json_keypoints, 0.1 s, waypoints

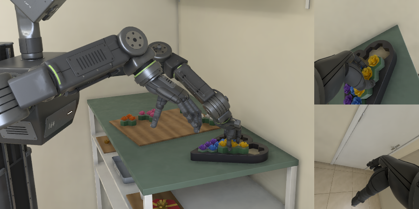R 524 -219 308, 0 0 -100, 100 0 0, 81, tips 13 -10 103, 18 89 104, 3 89 105, -11 90 102, -24 88 86. L 622 302 51, -2 4 -100, -45 -89 -3, 18, tips 12 -18 104, 12 -60 105, 5 -38 52, -9 -36 47, -19 -35 42. Base. Camera 699 -1039 603, -24 93 -28, 97 24 -4
{"right": {"points": [524.6, -218.9, 428.2, 474.1, -218.9, 308.3, 574.7, -218.9, 308.1], "thumb": [12.5, -10.3, 103.3], "index": [17.7, 89.0, 104.3], "middle": [3.3, 89.5, 105.3], "ring": [-10.5, 89.9, 102.2], "little": [-23.7, 87.8, 85.8]}, "left": {"points": [624.0, 297.4, 170.8, 613.6, 285.3, 50.4, 630.6, 318.9, 51.4], "thumb": [11.8, -18.4, 104.3], "index": [12.3, -59.8, 105.0], "middle": [5.4, -37.5, 52.4], "ring": [-9.0, -35.9, 46.6], "little": [-18.6, -35.4, 42.3]}, "base": [0.0, 0.0, 0.000]}

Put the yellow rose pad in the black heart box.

{"right": {"points": [524.6, -218.1, 428.3, 474.2, -218.1, 308.4, 574.8, -218.1, 308.2]}, "left": {"points": [623.4, 297.0, 165.2, 616.9, 291.7, 44.9, 627.8, 313.3, 45.8], "thumb": [12.8, -36.2, 99.4], "index": [15.5, -42.1, 100.2], "middle": [5.4, -37.7, 53.3], "ring": [-8.2, -35.3, 47.2], "little": [-18.0, -34.5, 43.2]}, "base": [-0.4, 0.3, 0.000]}
